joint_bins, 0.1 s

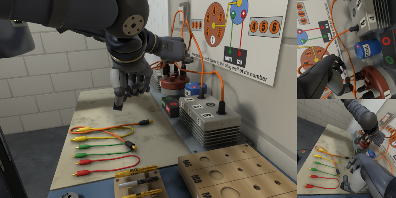R joints 70 83 -86 111 118 -58 -52, 392 -307 145, -16 6 -98, 34 94 0, 12, tips 17 28 106, 17 66 108, 7 43 74, -10 40 66, -21 39 60. L joints 65 -4 -85 76 -2 -93 20, 622 -49 171, 50 71 -50, -82 58 0, 14, tips 17 -25 106, 17 -66 108, 7 -44 74, -10 -40 66, -22 -40 59. Torso joints 787. Base. Camera 372 -721 321, 18 91 -37, 98 -21 -6

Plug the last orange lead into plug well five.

129 128 128 128 128 127 129 32 128 128 128 128 128 128 128 128 128 128 128 128 128 128 128 131 127 127 129 131 126 129 34 128 128 128 128 128 128 128 128 128 128 128 128 128 128 128 127 128 128 128
